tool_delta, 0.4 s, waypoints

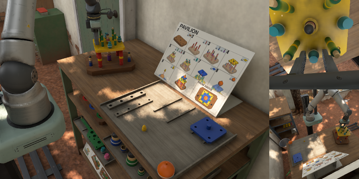R -202 512 1147, 0 100 0, 22 0 -97, 36. Base. Camera 1533, 0 59 81, 100 0 0

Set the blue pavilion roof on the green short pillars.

R500500489 B500500500
